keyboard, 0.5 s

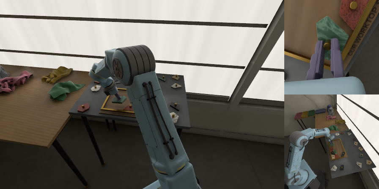R -134 523 600, 34 93 15, 39 1 -92, 12. Base. Head -27 40. Camera 1445, 0 64 77, 100 0 0

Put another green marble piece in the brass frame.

> a1 f27 s8 e2 x4
